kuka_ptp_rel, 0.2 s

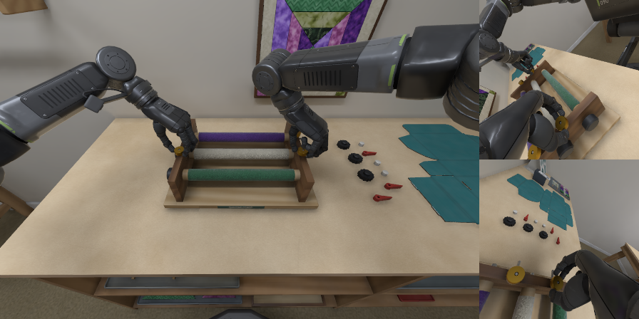R joints 128 13 -124 76 112 -109 158, 526 -174 130, 0 0 -100, -34 -94 0, 26, tips 15 26 124, 24 67 125, 6 67 125, -10 40 66, -21 39 59. L joints 103 41 -83 77 125 -85 -65, 527 166 130, 0 0 -100, 23 97 0, 25, tips 15 -26 124, 24 -67 125, 6 -66 126, -10 -40 66, -21 -39 59. Torso joints 195. Base. Head 0 36. Camera 154 2 461, 71 0 -70, 0 -100 0

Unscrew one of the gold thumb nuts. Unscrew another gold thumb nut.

R: PTP_REL {A1 -0.28, A2 -0.20, A3 0.09, A4 -0.99, A5 0.98, A6 -0.70, A7 1.85}
R: GRIP(19.7)
R: SET_thumb({thumb_x 0.0, thumb_y 0.4, thumb_z 0.1})
R: SET_index({index_x 0.0, index_y -3.5, index_z 0.0})
R: SET_middle({middle_x 0.0, middle_y -0.5, middle_z 0.1})
L: PTP_REL {A1 -0.25, A2 -0.36, A3 0.29, A4 -0.70, A5 0.48, A6 -1.31, A7 -2.04}
L: GRIP(21.1)
L: SET_thumb({thumb_x -0.1, thumb_y -3.8, thumb_z -0.4})
L: SET_middle({middle_x 0.1, middle_y -0.6, middle_z -1.3})
